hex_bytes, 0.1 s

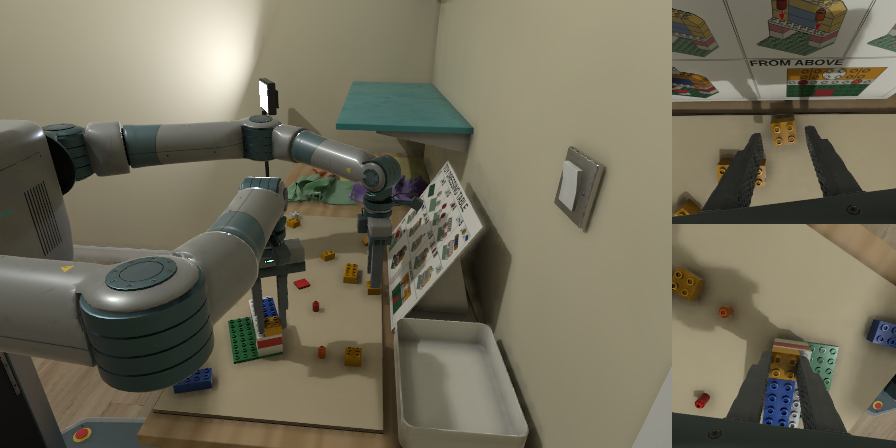R -116 524 641, 0 100 0, -95 0 -30, 30. L 100 549 849, 0 100 0, 5 0 -100, 51. Base. Camera 1384, 1 44 90, 100 -2 0

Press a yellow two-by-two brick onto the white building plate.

800800800800800800D74800800800800800800994800800800
